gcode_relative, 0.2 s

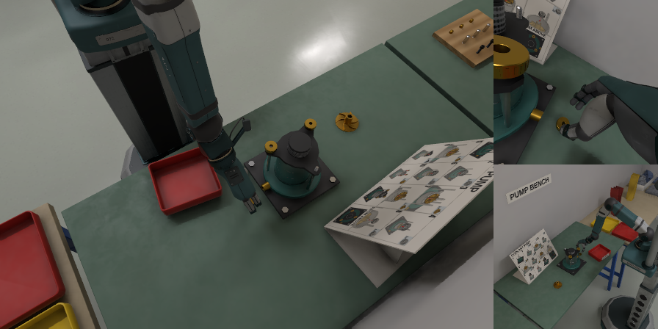R 581 120 66, 2 21 -98, 100 -9 0, 42, tips 15 18 124, 24 75 125, 6 75 125. Base. Camera 841 -34 837, -39 22 -89, 48 88 0

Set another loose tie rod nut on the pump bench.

G91 G1 X-2.0 Y7.9 Z43.2 A0.2 B0.0 C0.5 S41.6
